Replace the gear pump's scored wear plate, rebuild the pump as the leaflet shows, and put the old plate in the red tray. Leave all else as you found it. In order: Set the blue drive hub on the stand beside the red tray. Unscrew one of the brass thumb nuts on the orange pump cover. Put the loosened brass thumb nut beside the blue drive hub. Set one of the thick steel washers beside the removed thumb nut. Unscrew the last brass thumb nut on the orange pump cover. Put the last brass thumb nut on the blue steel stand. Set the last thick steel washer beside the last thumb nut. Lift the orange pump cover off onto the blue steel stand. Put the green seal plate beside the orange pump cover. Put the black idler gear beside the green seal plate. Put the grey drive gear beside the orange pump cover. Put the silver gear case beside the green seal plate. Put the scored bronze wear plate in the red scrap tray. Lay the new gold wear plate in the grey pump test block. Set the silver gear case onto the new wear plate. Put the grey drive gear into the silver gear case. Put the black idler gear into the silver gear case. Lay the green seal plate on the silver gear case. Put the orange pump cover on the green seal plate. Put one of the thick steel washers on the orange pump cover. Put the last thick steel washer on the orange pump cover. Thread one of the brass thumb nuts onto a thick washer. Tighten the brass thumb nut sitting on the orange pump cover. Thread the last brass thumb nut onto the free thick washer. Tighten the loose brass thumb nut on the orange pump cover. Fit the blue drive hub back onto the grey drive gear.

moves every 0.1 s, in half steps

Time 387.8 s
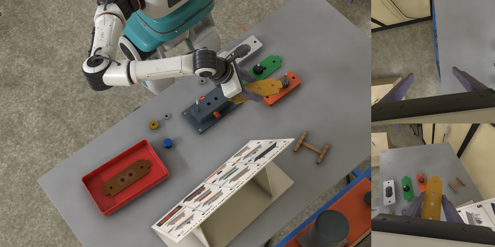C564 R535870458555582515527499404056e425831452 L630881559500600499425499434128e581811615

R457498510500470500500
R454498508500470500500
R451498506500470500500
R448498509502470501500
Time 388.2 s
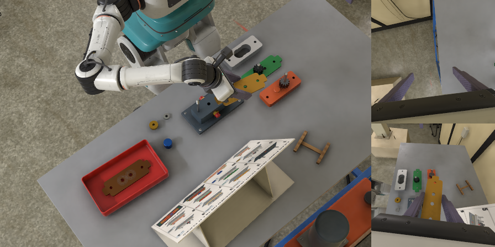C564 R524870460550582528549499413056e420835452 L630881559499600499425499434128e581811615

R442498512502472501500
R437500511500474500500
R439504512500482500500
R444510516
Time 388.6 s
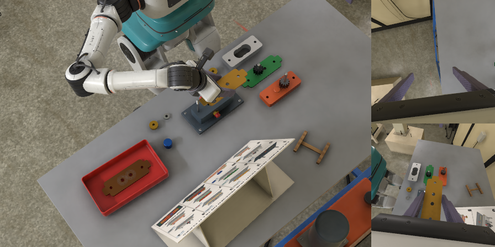C564 R511871462545582536563500422056e412838452 L630881559499600499425499434128e581811615

R452514518
R462516518
R475520512
R487522508e482504505
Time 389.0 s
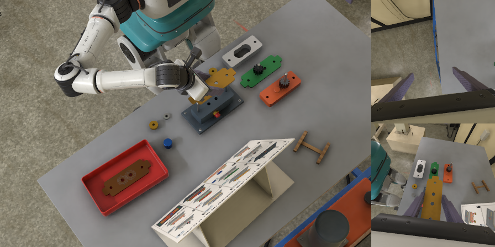C564 R504876466545582536562500422056e403841454 L630881559499600499425499434128e581811615

R495518504
R500512500
hold
R500500500
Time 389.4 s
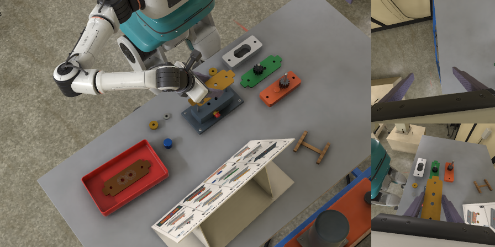C564 R503878466545582536562500422056e402842454 L630881559500600499425499434128e581811615

hold
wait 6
R500502500
R499504502
R499506502
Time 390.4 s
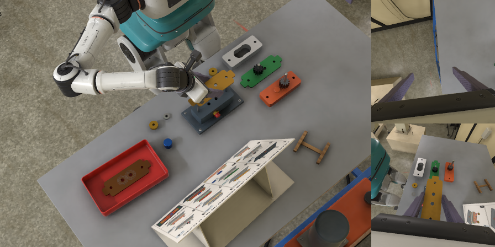C564 R503879466545582536562500422056e402842454 L630881559500600499425499434128e581811615

R500506500
R500504500
hold
hold
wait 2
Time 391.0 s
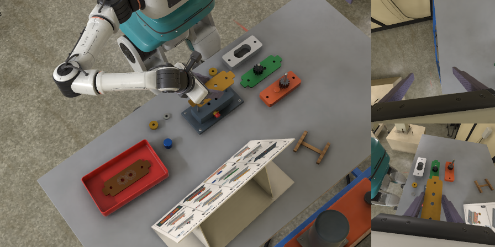C564 R503880466545582536562500422056e402842454 L630881559500600499425499434128e581811615

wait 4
R500498500
R503500499
R503502499
R500502500
R500502500
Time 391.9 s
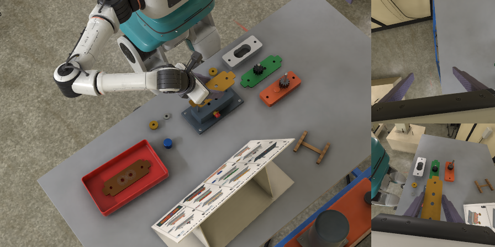C564 R504881466545582536563500422056e402843454 L630881559500600499425499434128e581811615

R500504500
R500504500
R500504500
R500504500
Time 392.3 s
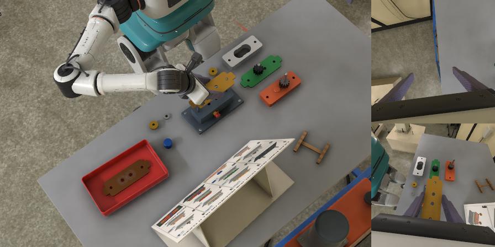C564 R504882466545582536562500422056e402843454 L630881559500600499425499434128e581811615

R500504500
R500502500
R500502500
hold
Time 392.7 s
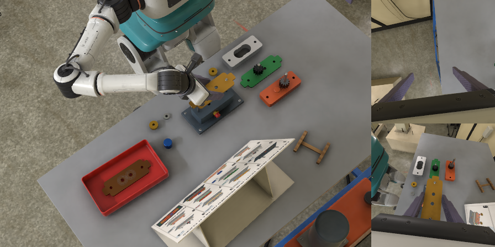C564 R504883466545582536562500422056e402843454 L630881559500600499425499434128e581811615

hold
hold
R501502498
R501506498
R500510500
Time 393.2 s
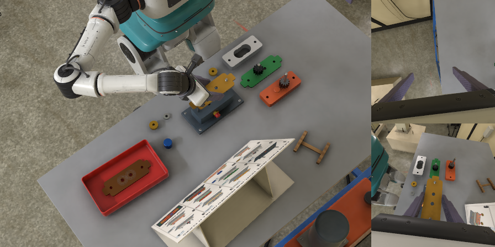C564 R504884466544582536563500422056e402844454 L630881559500600499425499434128e581811615

R500510500
R500512500500500500500
R500514500
R498516499
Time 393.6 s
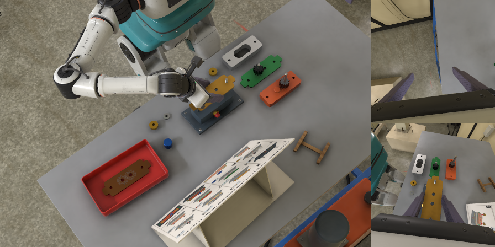C564 R504886466545582536563500422056e401845454 L630881559500600499425499434128e581811615

R498522499
R498530499
R500540500
R500548500
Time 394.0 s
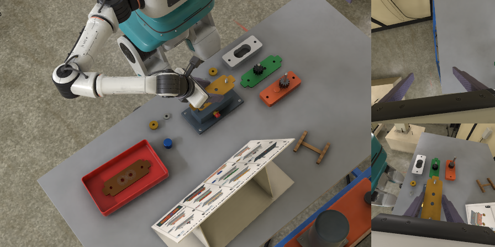C564 R504887466547581536563498422056e400845454 L629881559500600499425499434128e581811615

R500556500
R503524499
R500510500
R500512500
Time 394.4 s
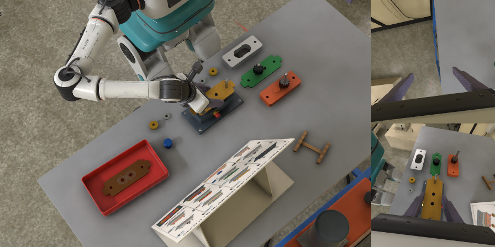C564 R504895466545582536563500422056e400848454 L630881559500600499425499434128e581811615

R498512499
R500510500
R500508500
R500506500
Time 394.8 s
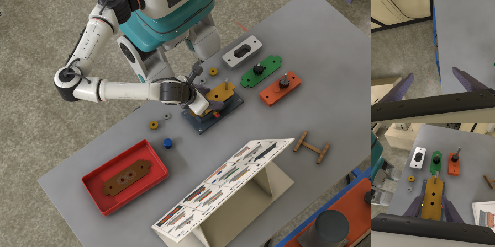C564 R504898466545582536563500422056e400849454 L630881559500600499425499434128e581811615

hold
hold
R500498500
hold
hold
R500500500500500500518
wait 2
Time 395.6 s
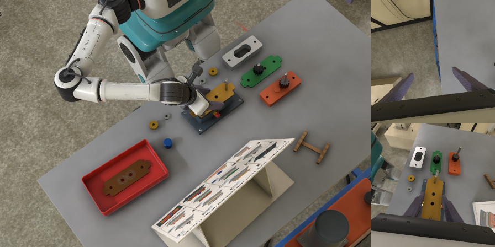C564 R504899466545582536563500422061e400849454 L630881559500600499425499434128e581811615

hold
hold
hold
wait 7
R500480500
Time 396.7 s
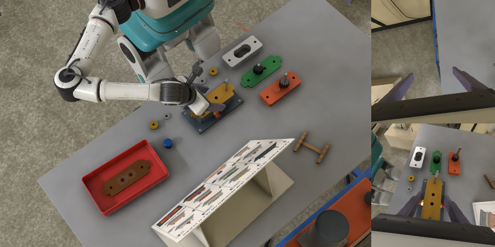C564 R504899466545582536563500422074e400849454 L630881559500600499425499434128e581811615

R500458500e502480501
R501438498
R502424497
R498418499498500503500
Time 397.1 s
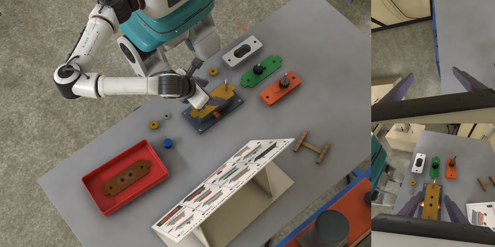C564 R504886466545582536563500422074e401844454 L630881559500600499425499434128e581811615

R498418506493500507500
R510438528489500512500
R526462551487500516500e557448497
R532484567484500521500
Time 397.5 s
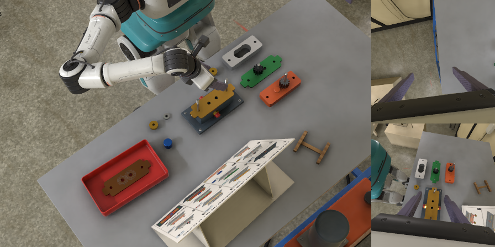C564 R506872472537588529563500422074e410835453 L630881559500600499425499434128e581811615

R532498574483500522500
R534502575483500522500
R532502574483500522500
R531500573483500522500e596440532
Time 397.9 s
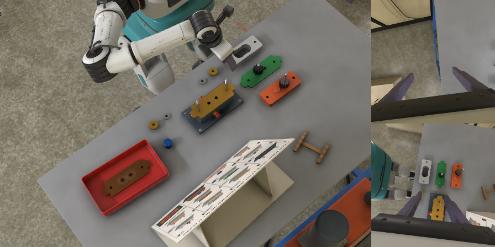C564 R514872488521596517562500422074e430823455 L630881559500600499425499434128e581811615

R532500574481500521500
R534500575482500519500
R537502575486500517500
R538512573488500514500
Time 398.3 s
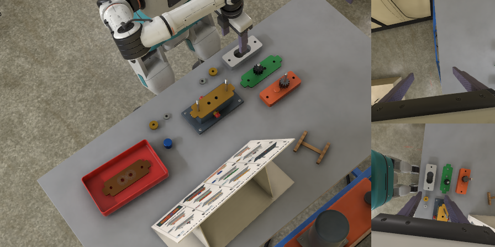C564 R521872505505600504562500422074e453812467 L630881559500600499425499434128e581811615

R536526569492500512500
R528550552
R518572534500498500500e534518510
R509584516
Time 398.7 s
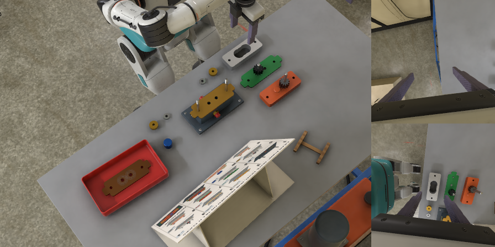C564 R528882517499600499562500422074e467812475 L630881559500600499425499434128e581811615

R506584506
R503574499
R498564499
R497554498
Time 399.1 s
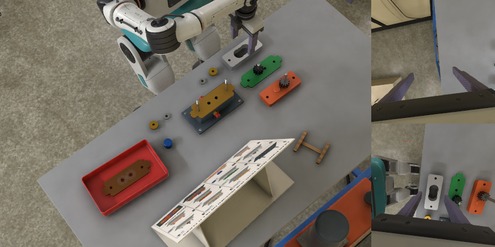C564 R528899517499600500563500422074e470819472 L630881559500600499425499434128e581811615

R498544499
R500532500
R502520501
R500510500
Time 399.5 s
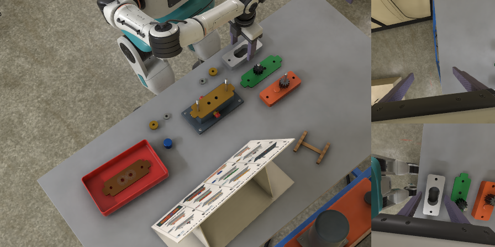C564 R528907517500600500563500422074e471822472 L630881559500600499425499434128e581811615

hold
hold
hold
hold
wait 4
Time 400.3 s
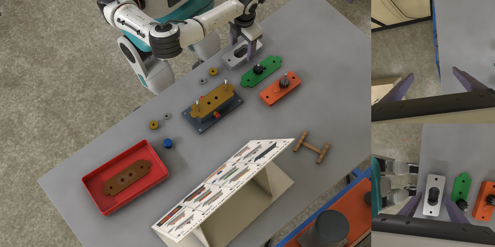C564 R528907517500600500563500422074e471823471 L630881559500600499425499434128e581811615

R503508499
R503518499
R501520498500502500500
R501518498e503500502
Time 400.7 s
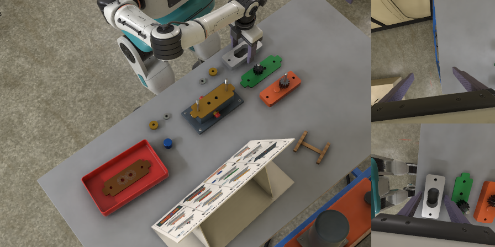C564 R528910517500600500562500422074e472824471 L630881559500600499425499434128e581811615

hold
R500502500
hold
R500500500
R500500500500500500460
R500500500500500500460
R500500500500500500460
hold
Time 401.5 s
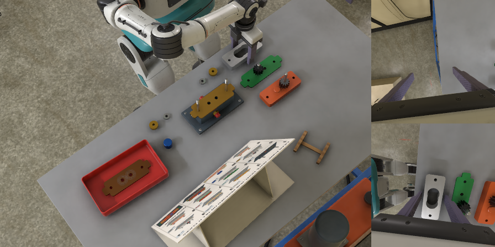C564 R528911517500600500562500422074e472824472 L630881559500600499425499434128e581811615

hold
R500500500500500500460
R500500500500500500490
R500500500500500500490
R500500500500500500490
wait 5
R500484500
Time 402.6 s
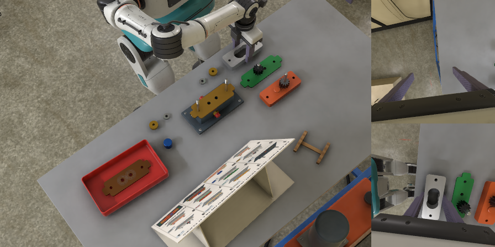C564 R528911517500600500562500422056e472824472 L630881559500600499425499434128e581811615

R500464500
R500444500
R498432499
R498424499
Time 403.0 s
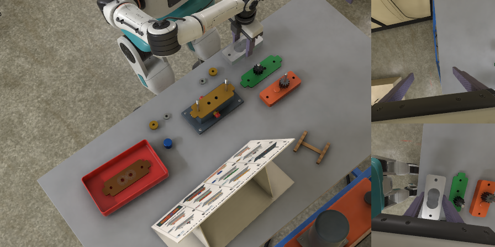C564 R528901517500600500562500422056e470819472 L630881559500600499425499434128e581811615

R497420501
R497420501
R498422499
R495426489
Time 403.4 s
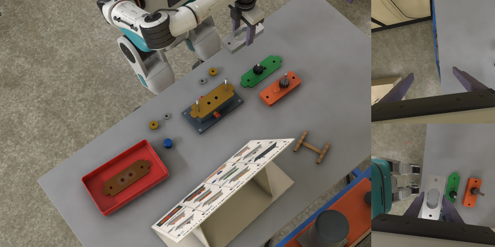C564 R528883517500600500562500422056e466813474 L630881559500600499425499434128e581811615

R488432478
R479448460e462484489
R473466443
R468482436
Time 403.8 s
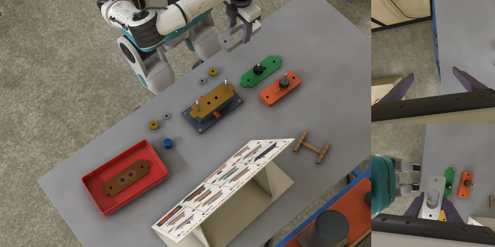C564 R523872508500600500562500422056e458810471 L630881559499600499425499434128e581811615

R468492433
R467500430
R465502429
R464500431e449510476
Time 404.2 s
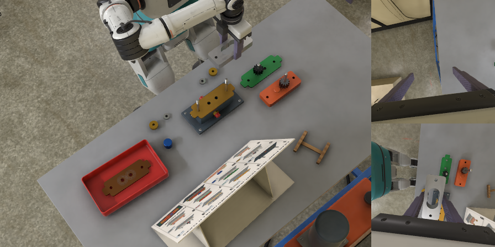C564 R516871493500600500562500422056e447813464 L630881559499600499425499434128e581811615

R465496434
R465496434
R467500435
R470500437
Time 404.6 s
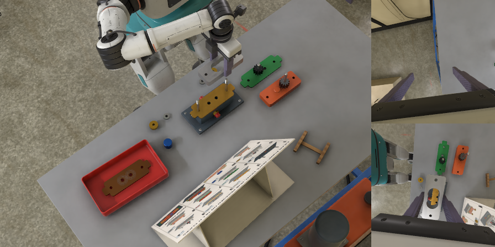C564 R508871478500600500562500422056e437817459 L630881559500600499425499434128e581811615

R474498442
R477504451
R480510461
R487518477
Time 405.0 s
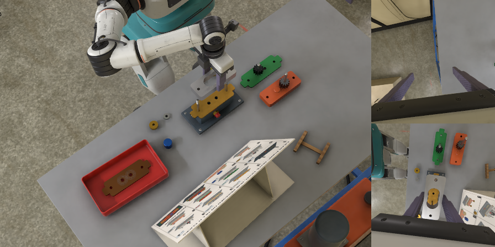C564 R503873466500600500562500422056e430820457 L630881559500600499425499434128e581811615

R494522491e489506498
R499518497
R500510500
hold
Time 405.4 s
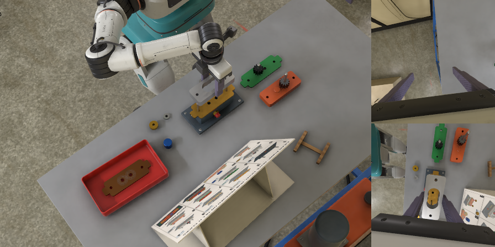C564 R502877465500600500562500422056e429822456 L630881559499600499425499434128e581811615

R500500500
hold
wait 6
R500502500
R500506500
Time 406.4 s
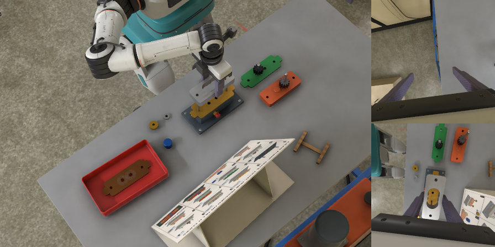C564 R502878465500600500562500422056e429822456 L630881559500600499425499434128e581811615

R500506500
R500504500
R499504502
R499504502
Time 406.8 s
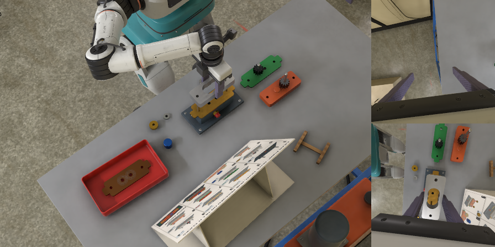C564 R502879465500600500562500422056e429823456 L630881559500600499425499434128e581811615

R500504500
R500502500
R500502500
R500502500
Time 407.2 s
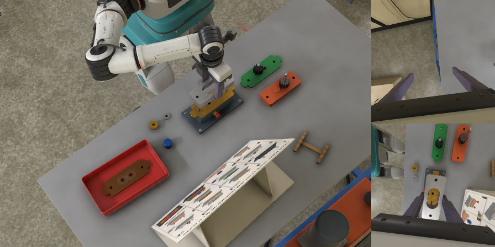C564 R502881465500600500562500422056e429823455 L630881559500600499425499434128e581811615

R500502500
hold
hold
hold
R500502500
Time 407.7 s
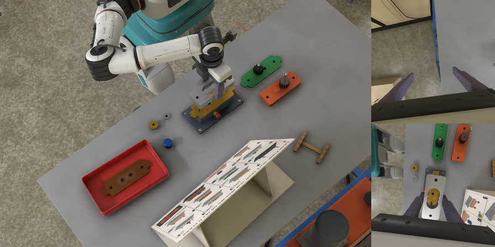C564 R502881465500600500562500422056e429823455 L630881559500600499425499434128e581811615

R501508498
R501512498
R500514500
R500516500
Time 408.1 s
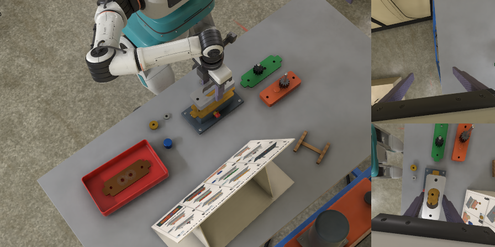C564 R502884465500600500562500422056e429825455 L630881559500600499425499434128e581811615

R502518501
R502518501
R500520500
R500518500
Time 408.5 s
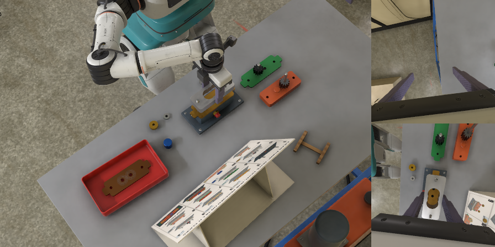C564 R502889465500600500562500422056e429827454 L630881559500600499425499434128e581811615

R500518500
R500520500
R500520500
R500518500
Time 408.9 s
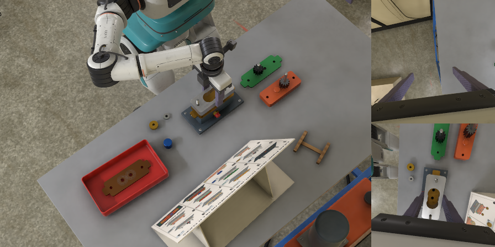C564 R502894465500600500562500422056e429829453 L630881559500600499425499434128e581811615

R502514501e500500500
R500512500
R500508500
R500506500
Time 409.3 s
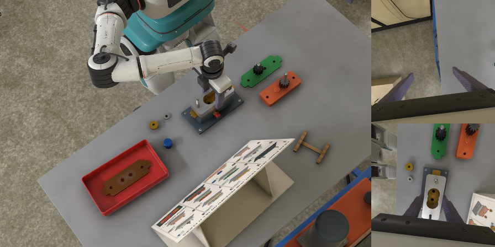C564 R502897465500600500562500422056e429829453 L630881559500600499425499434128e581811615

hold
R500500500
R500500500
hold
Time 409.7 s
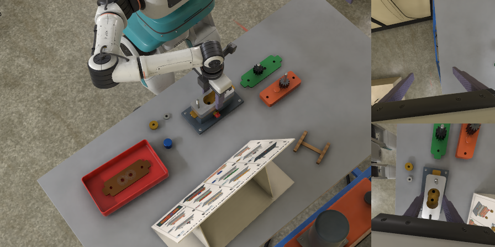C564 R502897465499600500562500422056e429830453 L630881559500600499425499434128e581811615

hold
hold
R499498502
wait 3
R500502500500500500518
hold
hold
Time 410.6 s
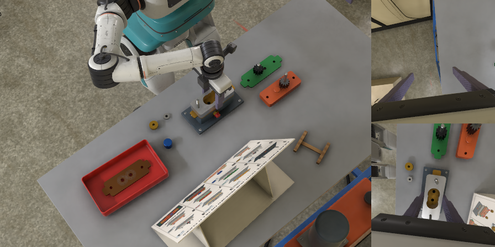C564 R502897465499600499562500422056e429830453 L630881559500600499425499434128e581811615

R500500500501500498500
hold
hold
hold
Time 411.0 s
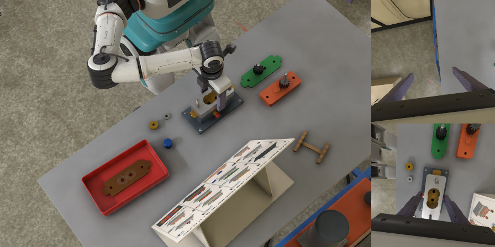C564 R502897465500600500562500422074e429830453 L630881559500600499425499434128e581811615

hold
R500482500
R500460500
R502440501
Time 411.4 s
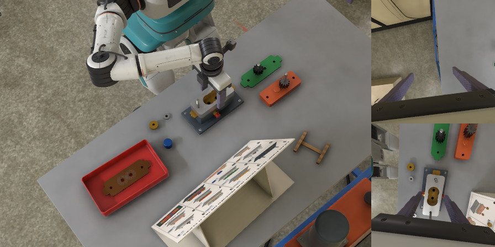C564 R502892465500600500562500422074e428828453 L630881559500600499425499434128e581811615

R504426501
R507418500e512462515
R515422503
R540448512
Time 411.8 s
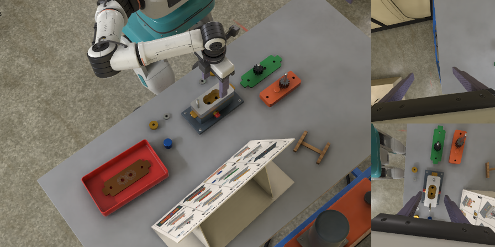C564 R505875466500600500562500422074e431821456 L630881559500600499425499434128e581811615

R568478521500500500460
R582496525500500500460
R583502526500500500460
R583502526498500499460
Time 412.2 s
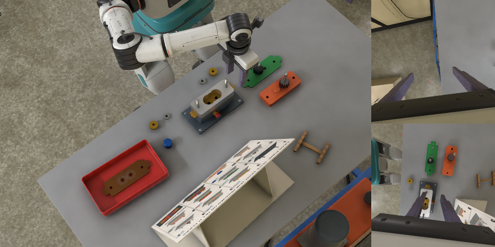C564 R523873471499600500562501422037e448819461 L630881559500600499425499434128e581811615

R583500526498500499478
R582502525e576496541
R580502524
R582502525
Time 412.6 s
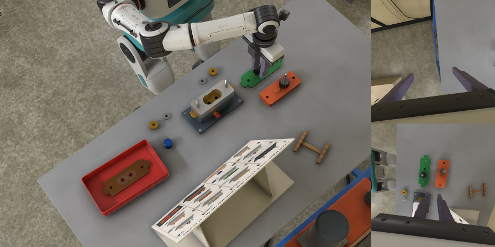C564 R541873477499600500562501422026e466818470 L630881559500600499425499434128e581811615

R583504526
R582510525
R577520522
R558544517
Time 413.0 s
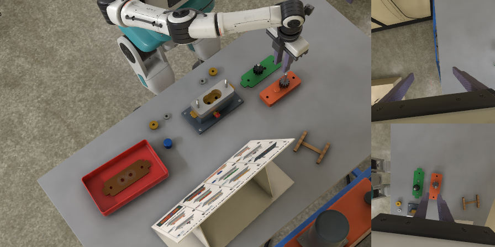C564 R558877483499600500562501422026e484823484 L630881559500600499425499434128e581811615

R537564510
R518568502
R506562499
R500552500
